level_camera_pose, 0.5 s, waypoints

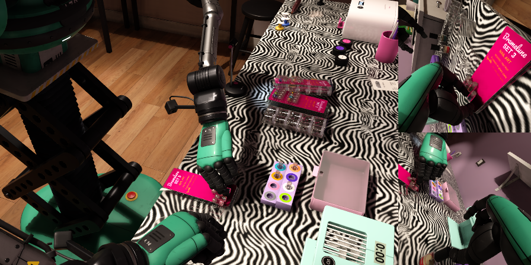R 10 499 292, 56 82 11, 54 -47 70, 40, tips 15 9 125, 15 84 126, 6 43 74, -10 40 66, -22 40 60. L 56 584 504, 47 87 -17, 34 0 94, 5, tips 15 -32 124, 15 -62 126, 6 -43 74, -9 -40 66, -21 -39 59. Camera 614, 0 66 75, 100 0 0
R502625323556582511554453570040t500500500i500500500m500500500r500500500l500500500 L514646376547587483534500594005t500500500i500500500m500500500r500500500l500500500

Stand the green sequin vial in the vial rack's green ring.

R502625323556582511554453570039t500499500l500500499 L512646377547587483534500594005r500500499
